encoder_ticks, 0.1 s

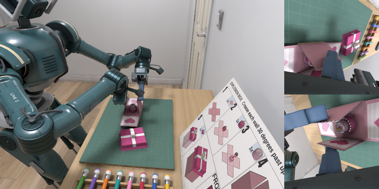R joints 71 43 -76 111 -82 58 -119, 414 -19 90, -2 68 -74, 0 -74 -68, 0. L joints 52 20 -44 94 77 -82 54, 487 -15 90, 2 -67 -74, -1 -74 67, 0. Torso joints 353. Base. Camera 589 -783 541, -11 86 -49, 99 12 -2
2857,2533,1189,3313,1113,2711,694,0,2641,2274,1546,3113,2925,1110,2661,0,353,0,0,2048

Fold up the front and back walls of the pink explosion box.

2854,2526,1184,3297,1091,2701,684,0,2625,2279,1546,3126,2936,1105,2671,0,353,0,0,2048
